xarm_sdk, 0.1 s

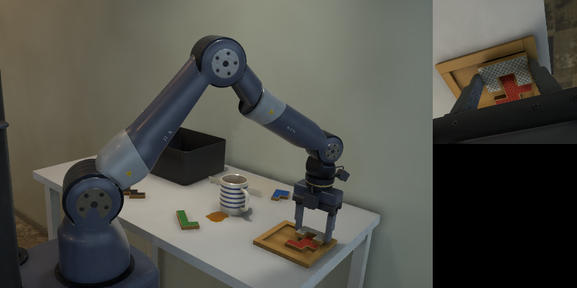R 513 -272 32, 0 0 -100, 1 -100 0, 71. Base. Camera -377 -680 534, 74 61 -29, 65 -76 5
arm.set_servo_cartesian([512.7, -272.0, 32.1, 180.0, -0.3, 0.7])
arm.set_gripper_position(547)
base.move(0.0, 0.0, 0.0)

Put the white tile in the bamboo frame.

arm.set_servo_cartesian([512.3, -271.6, 30.4, 180.0, -0.3, 0.7])
arm.set_gripper_position(526)
base.move(0.0, 0.1, 0.0)
